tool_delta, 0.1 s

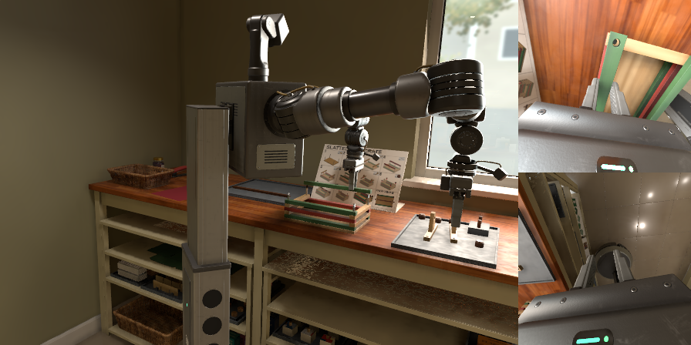R 513 306 995, 0 100 0, -42 0 -91, 33. L 403 373 1656, 0 100 0, -52 0 -85, 21. Base. Camera 515, 1 19 98, 100 -3 0

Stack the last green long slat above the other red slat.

R500500500 L499500506500500500479 B500500500
